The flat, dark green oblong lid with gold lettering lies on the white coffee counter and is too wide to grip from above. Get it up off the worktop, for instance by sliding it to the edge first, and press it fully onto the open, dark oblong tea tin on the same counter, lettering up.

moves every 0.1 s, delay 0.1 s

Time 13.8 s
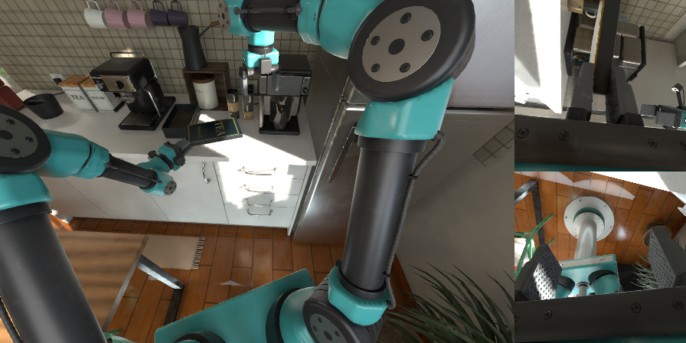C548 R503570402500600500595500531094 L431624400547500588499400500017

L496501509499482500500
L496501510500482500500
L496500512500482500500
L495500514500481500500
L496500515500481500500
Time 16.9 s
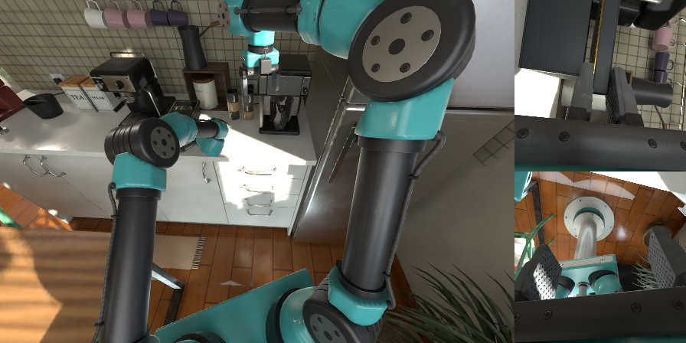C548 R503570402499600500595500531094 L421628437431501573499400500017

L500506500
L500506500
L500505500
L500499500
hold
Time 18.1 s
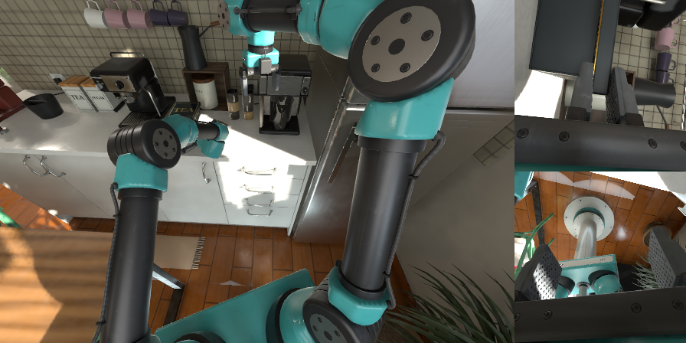C548 R503570402499600500595500531094 L421630437431501573499400500021

hold
L501500499500500500511
L504500496
L507499493500500500529
L510498491
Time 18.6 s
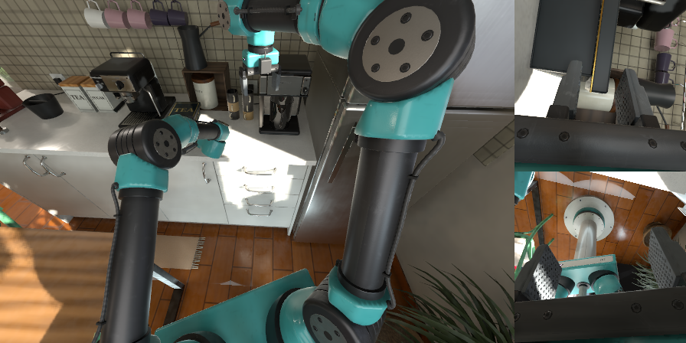C548 R503570402500600500595500531094 L421630436431501572499400500042

L511497490500500501532
L511493490
L509492492500500500525
L507492495
L504496497500500501500
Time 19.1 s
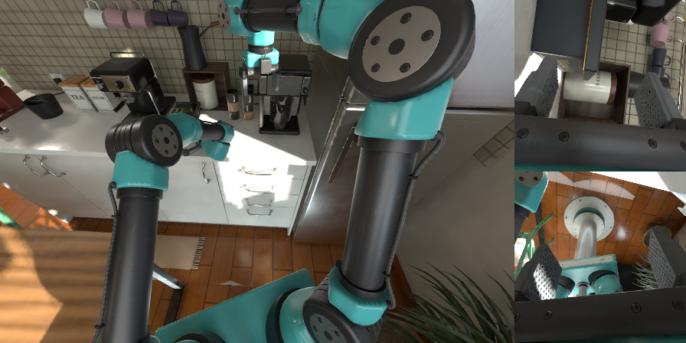C548 R503570402499600500595500531094 L427627431431500572500400500086

hold
L501499500
hold
L500500500
L499499500500501499500
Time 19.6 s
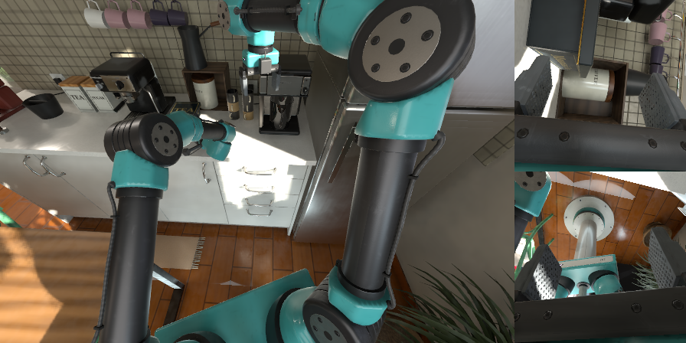C548 R503570402500600500595500531094 L428626431431499572501400500093

L499495501499502498500
L499489502497503497500
L498482503494505496500
L496475505492506494500
L494471507491508492500
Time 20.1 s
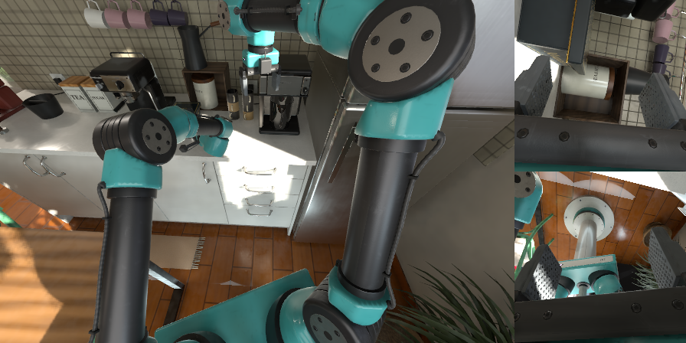C548 R503570402499600500595500531094 L427621431434506575497400505093

L491472512490509491500
L487480519491509492500
L484490526492509494500
L482498531494508496500
L482504531495507497500
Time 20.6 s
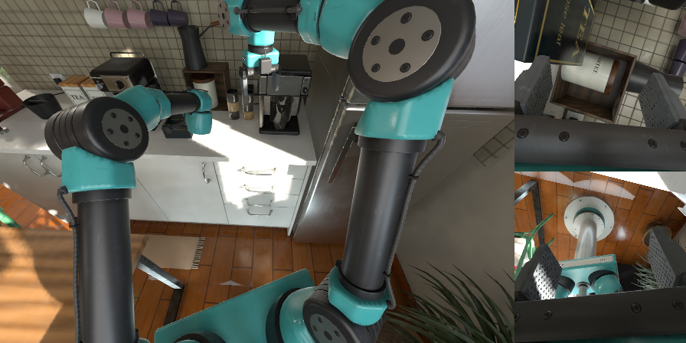C548 R503570402499600500595500531094 L422609440449527581485404523093

L481506531495507497500
L481505531495507497500
L482506530496506498500
L486505524497505498500
L491504516498504499500
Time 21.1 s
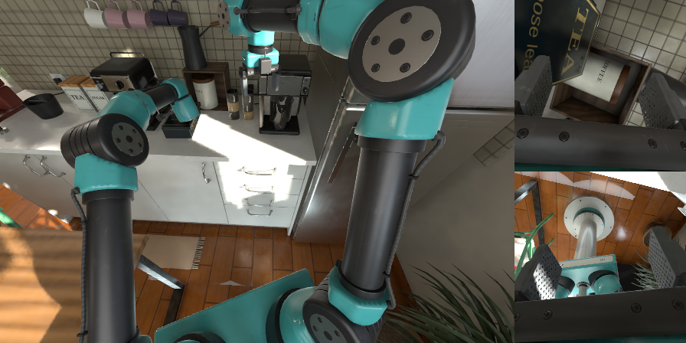C548 R503570402500600501595500531094 L413611457460537584484407533093

L494501509499503499500
hold
hold
L500501500
hold
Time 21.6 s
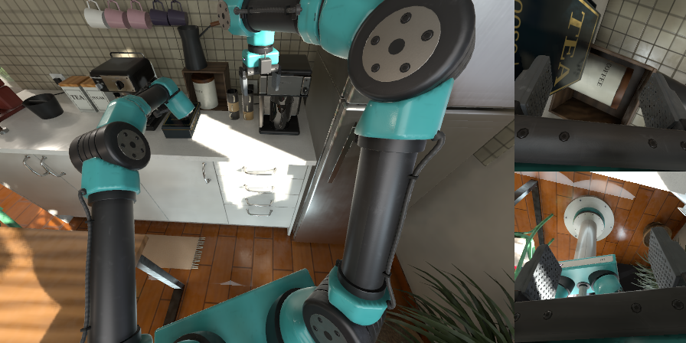C548 R503570402499600500595500531094 L410612462464539585484408536093

L500502501
L500503501500500501500
L500505501
L500505501
L499506501499499500500
L500505500
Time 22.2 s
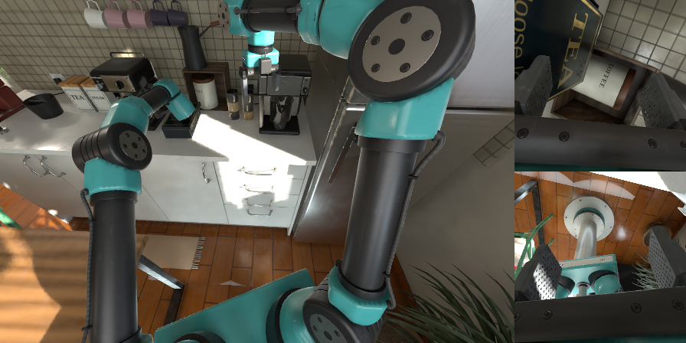C548 R503570402500600500595500531094 L410614462464539585485408536093

L500506500500500500500
L500500500
hold
hold
hold
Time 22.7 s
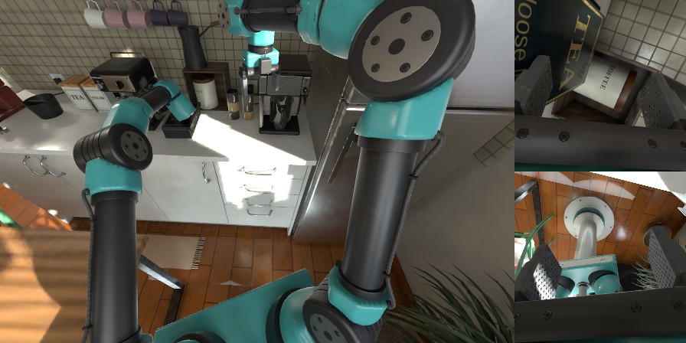C548 R503570402500600500595500531094 L410615462463539584484408536093

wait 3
L498501502
L497501503
L495501504
L495501505
L494501505
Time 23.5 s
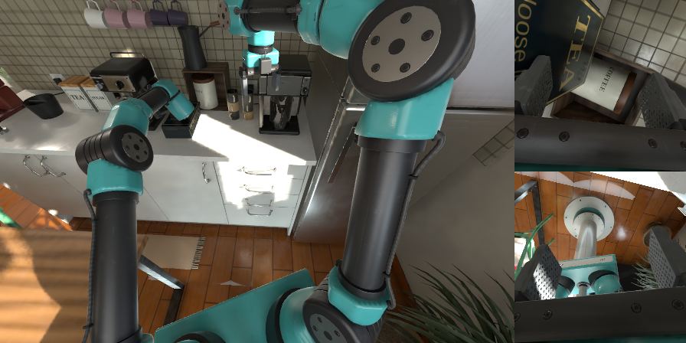C548 R503570402500600500595500531094 L409615463463539584484408536093

L495501505
L495500504
L497501503
L498501502
hold
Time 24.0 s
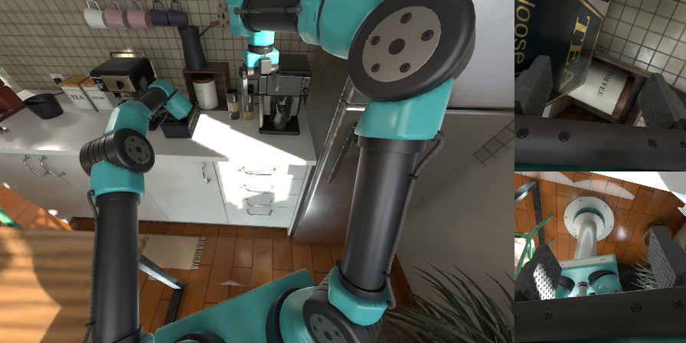C548 R503570402499600500595500531094 L407615465463539584484408536093

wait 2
L499502501
L499505501
L499507501
L499508501
hold
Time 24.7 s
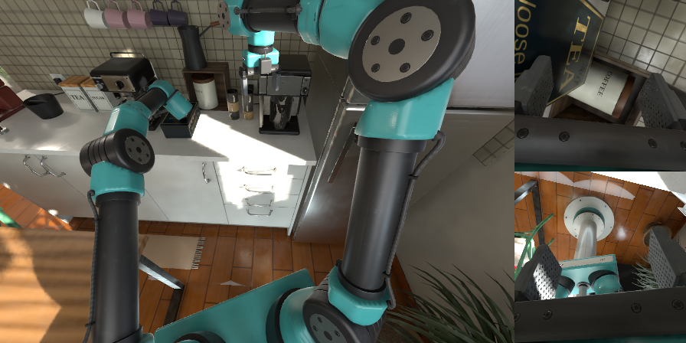C548 R503570402499600500595500531094 L407615465464539585484408536092

L499509501
hold
hold
hold
L499504501
L499498501
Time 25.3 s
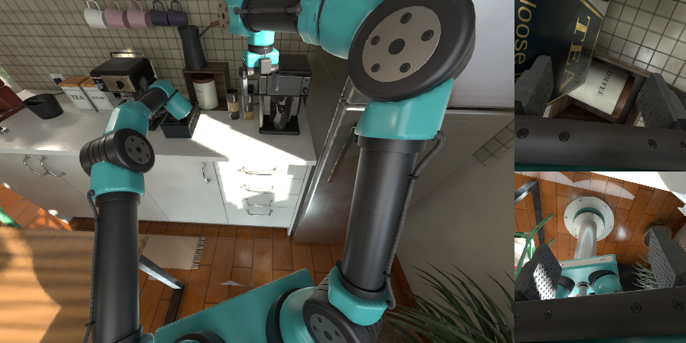C548 R503570402499600500595500531094 L407615465463539585484408535092

L500487501
L502476498
L509474488
L516482478
L521487470
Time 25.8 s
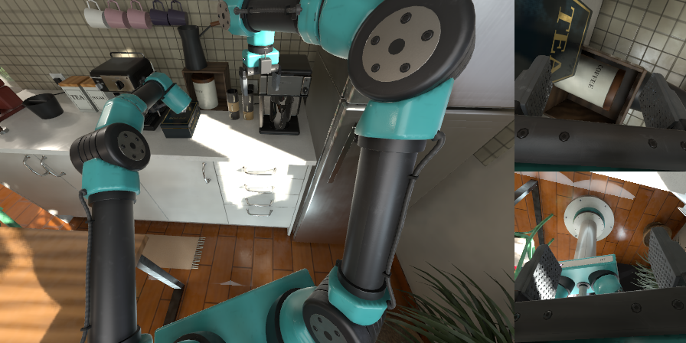C548 R503570402499600500595500531094 L409606462463539584485408536093

L523494466
L525496465
L525497465
L523497467
L520498471
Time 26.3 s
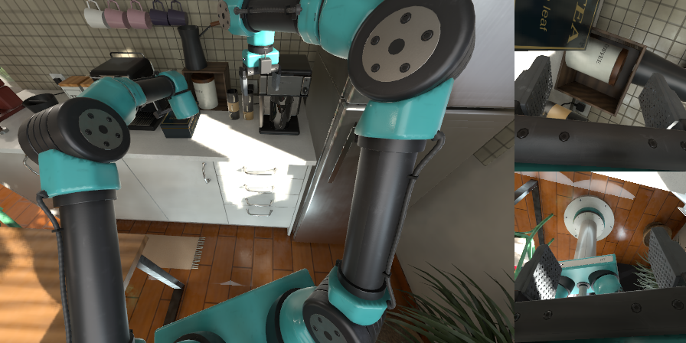C548 R503570402499600500595500531094 L421603443464539585485408536093

L514499479
L509499487
L504501494
hold
hold
